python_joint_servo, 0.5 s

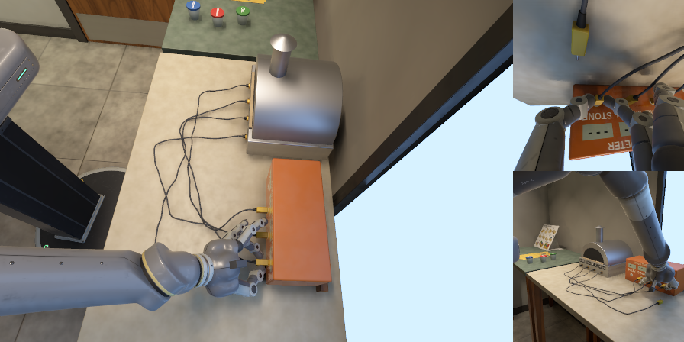R joints 59 71 45 93 -11 7 -144, 748 -180 52, 63 28 -72, -29 95 11, 12, tips 0 -18 175, 30 102 174, 0 17 179, -30 95 177. Torso joints 905. Camera 699 -285 738, 1 46 -89, 99 15 9
arm.servo_j([1.028, 1.239, 0.782, 1.622, -0.199, 0.115, -2.520])
arm.gripper.move(0.012)
arm.move_thumb(0.000, -0.018, 0.175)
arm.move_index(0.030, 0.102, 0.174)
arm.move_middle(0.000, 0.017, 0.179)
arm.move_ring(-0.030, 0.095, 0.177)
torso.move(0.905)

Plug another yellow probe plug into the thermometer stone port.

arm.servo_j([1.035, 1.235, 0.785, 1.634, -0.200, 0.112, -2.520])
arm.gripper.move(0.000)
arm.move_thumb(0.000, -0.014, 0.174)
arm.move_index(0.030, 0.106, 0.172)
arm.move_middle(0.000, 0.013, 0.177)
arm.move_ring(-0.030, 0.101, 0.174)
